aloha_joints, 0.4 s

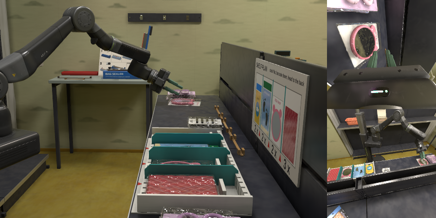R joints 25 65 43 110 -46 0, 741 -454 64, 25 -86 -44, 13 -43 90, 24. Torso joints 479. Base. Camera -819 -1061 342, 89 39 -22, 40 -92 0
[0.428, 1.133, 0.751, 1.912, -0.808, 0.002, 0.22, 0.479, 0.000, 0.000, 0.000]

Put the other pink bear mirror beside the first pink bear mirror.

[0.424, 1.210, 0.634, 1.961, -0.827, -0.054, 0.22, 0.479, 0.000, 0.000, 0.000]
